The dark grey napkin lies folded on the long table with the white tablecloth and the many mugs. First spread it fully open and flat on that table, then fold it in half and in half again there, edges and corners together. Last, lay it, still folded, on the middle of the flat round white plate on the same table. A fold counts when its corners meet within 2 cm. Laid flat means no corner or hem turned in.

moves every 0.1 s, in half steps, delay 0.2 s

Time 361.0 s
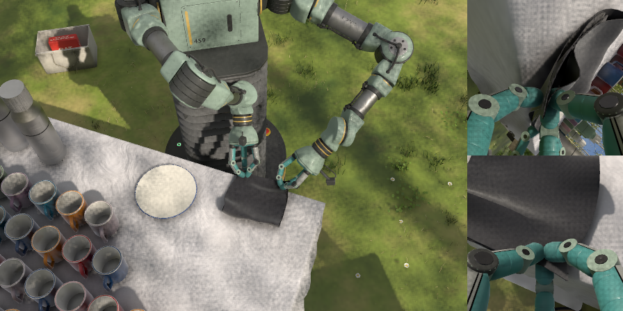C556 R492813442501569428413536534001t500491644i508502644m492504644e462718450 L521813431429558461515459410001t500509642i508494644m493502641e602748503

hold
hold
hold
hold
hold
hold
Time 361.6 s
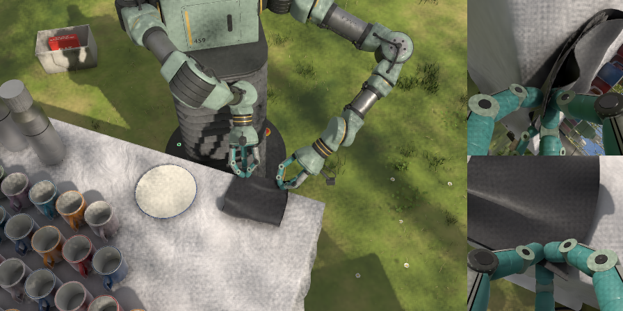C556 R492813442501569428413536534001t500491644i508502644m492504644e462718450 L521813431429558461515459410001t500509642i508494644m493502641e602748503

hold
hold
hold
hold
hold
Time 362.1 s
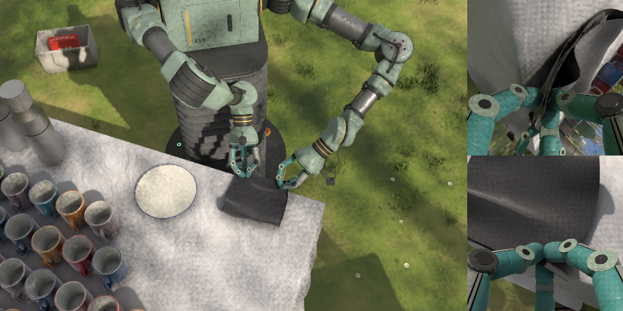C556 R492813442501569428413536534001t500491644i508502644m492504644e462718450 L521813431429558461515459410001t500509642i508494644m493502641e602748503

hold
hold
hold
hold
hold
